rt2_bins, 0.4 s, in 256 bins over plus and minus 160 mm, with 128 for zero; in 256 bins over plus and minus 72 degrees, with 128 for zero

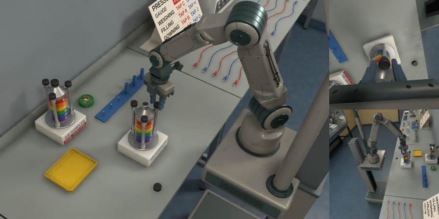R 441 93 240, 1 0 -100, -97 25 -1, 34. Base. Camera -51 996 1249, 32 -63 -71, -85 -52 8

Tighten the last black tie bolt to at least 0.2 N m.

0 128 128 128 128 128 206 176 128 128 128
